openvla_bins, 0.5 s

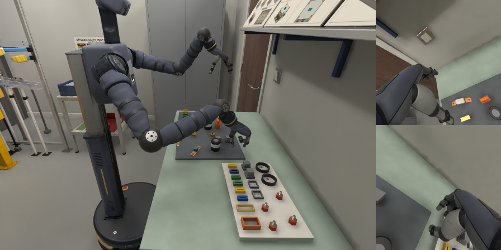R 240 92 904, 0 89 46, 100 -2 4, 24, tips 15 20 124, 15 73 125, 6 44 73, -10 40 65, -21 39 58. L 191 -310 1124, 0 89 45, -99 5 -11, 96, tips 15 12 123, 21 -106 124, 4 -106 125, -13 -107 122, -28 -104 102. Base. Camera 572, 0 -89 -45

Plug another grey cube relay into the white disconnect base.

117 92 207 126 121 124 62 128 128 128 128 128 128 128 128 129 128 128 129 128 128 128 128 128 128 128 128 128 255 128 128 128 128 128 128 128 128 128 128 128 128 128 128 128 128 128 128
